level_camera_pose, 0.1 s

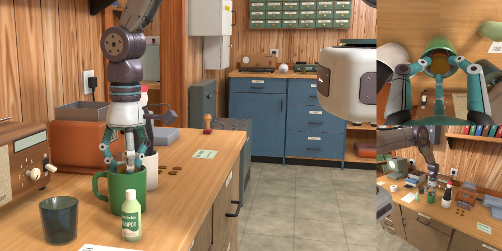R -117 242 812, 0 100 0, -69 0 -72, 34, tips 0 -23 123, 21 12 123, -20 12 123. Camera 1194, 0 20 98, 100 0 0
R471560453500600500431500428034t500500500i500500500m500500500

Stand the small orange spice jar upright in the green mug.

R471561453500600500431500428033t500498500i501501500m499501500
